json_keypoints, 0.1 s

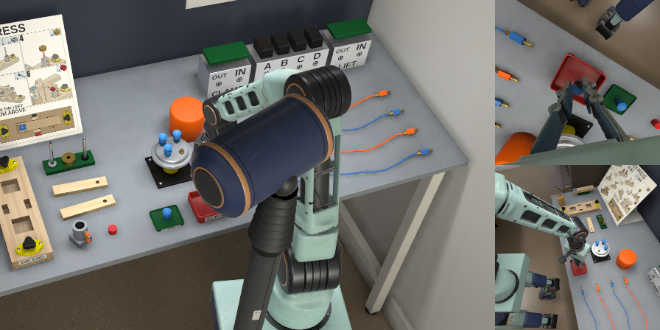R 373 123 907, 0 0 -100, -85 52 0, 18. Base. Camera -798 423 2427, 62 -20 -76, -17 -98 12
{"arm": {"points": [373.3, 123.2, 1027.3, 389.2, 113.4, 907.2, 356.5, 133.3, 907.3]}, "base": [0.0, 0.0, 0.000]}

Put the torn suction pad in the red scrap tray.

{"arm": {"points": [372.9, 123.2, 1009.4, 381.2, 118.1, 889.4, 364.1, 128.5, 889.4]}, "base": [0.0, -0.1, 0.000]}
